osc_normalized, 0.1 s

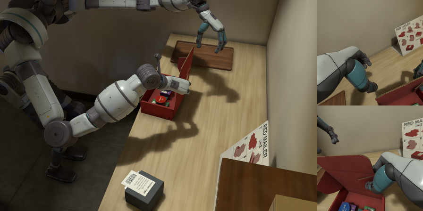R 819 -115 995, 1 70 -72, 99 -12 -10, 2, tips 21 34 153, 30 56 153, 7 58 153. L 912 62 1127, -8 -25 -97, -99 15 5, 68, tips 21 -13 153, 30 -102 155, 6 -102 155. Base. Camera 969 -1324 1979, -15 72 -67, 97 23 2

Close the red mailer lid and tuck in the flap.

[0.000, 0.000, 0.000, 0.000, 0.000, 0.000, 1.00, 0.000, 0.000, 0.000, 0.000, 0.000, 0.000, 0.000, 0.000, 0.000, -0.014, -0.097, -0.040, 0.033, 0.001, -0.006, -0.14, 0.000, 0.000, 0.000, 0.000, 0.000, 0.000, 0.000, 0.000, 0.000, 0.000, 0.000, 0.000]
